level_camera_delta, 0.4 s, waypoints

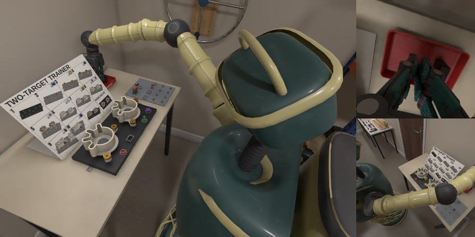R -416 669 975, 1 100 -1, 32 0 95, 8. Base. Camera 737, 7 70 71, 100 -9 0

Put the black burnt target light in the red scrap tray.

R492528501501500501492 B500500500
